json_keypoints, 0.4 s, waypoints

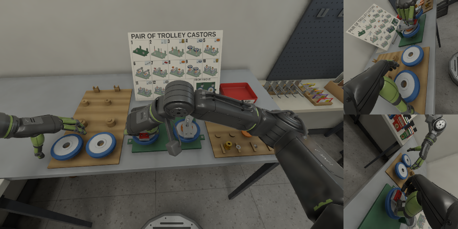R 376 95 85, 31 3 -95, -9 100 0, 13, tips 17 27 107, 17 67 108, 6 43 74, -10 41 65, -22 39 60. L 355 365 60, 1 0 -100, -69 72 -1, 96, tips 15 19 119, 21 -113 120, 4 -114 121, -12 -114 117, -28 -111 97. Base. Head 0 48. Camera 100 3 490, 67 0 -74, 0 -100 0
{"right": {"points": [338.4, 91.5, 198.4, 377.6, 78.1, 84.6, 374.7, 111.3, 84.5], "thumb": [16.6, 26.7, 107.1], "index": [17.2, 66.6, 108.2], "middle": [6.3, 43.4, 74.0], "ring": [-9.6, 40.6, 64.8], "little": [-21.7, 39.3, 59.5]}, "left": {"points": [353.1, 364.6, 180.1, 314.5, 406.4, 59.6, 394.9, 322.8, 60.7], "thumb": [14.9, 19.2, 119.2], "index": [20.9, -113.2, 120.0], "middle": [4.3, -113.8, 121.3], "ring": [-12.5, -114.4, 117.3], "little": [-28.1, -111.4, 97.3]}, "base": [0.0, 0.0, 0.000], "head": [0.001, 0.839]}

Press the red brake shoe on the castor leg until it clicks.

{"right": {"points": [338.4, 91.6, 198.3, 377.0, 83.4, 84.5, 375.1, 105.9, 84.4], "thumb": [17.4, 32.0, 106.4], "index": [18.8, 59.1, 108.0], "middle": [6.3, 43.4, 74.4], "ring": [-9.6, 40.3, 65.8], "little": [-21.5, 39.2, 59.8]}, "left": {"points": [353.1, 364.4, 180.2, 314.5, 406.3, 59.7, 394.9, 322.7, 60.7], "thumb": [15.0, 19.5, 119.1], "middle": [4.3, -114.0, 121.3], "little": [-28.5, -111.1, 97.7]}, "base": [0.0, -0.1, 0.000], "head": [0.004, 0.837]}
